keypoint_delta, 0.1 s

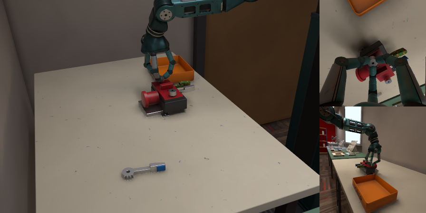R -12 452 1010, 14 98 -11, 74 -18 -65, 17, tips 0 -16 146, 15 8 148, -15 9 148. Base. Camera 535, -2 49 87, 100 3 0

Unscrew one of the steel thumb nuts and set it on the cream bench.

R498499497489502506515499506t500525484i460479459m541479459 B500500500
